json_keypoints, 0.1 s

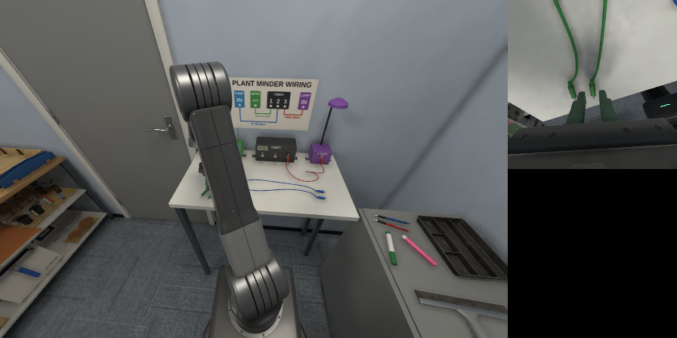R 457 207 918, -32 15 -94, -42 -91 0, 21. Base. Head 1 41. Camera -84 3 1505, 76 1 -65, 2 -100 0
{"arm": {"points": [495.7, 188.9, 1030.3, 465.6, 225.3, 918.1, 448.4, 187.8, 918.1]}, "base": [0.0, 0.0, 0.000], "head": [0.020, 0.707]}

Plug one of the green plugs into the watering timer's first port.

{"arm": {"points": [488.6, 188.5, 1012.6, 458.5, 224.9, 900.4, 441.4, 187.4, 900.3]}, "base": [0.1, 0.0, 0.000]}
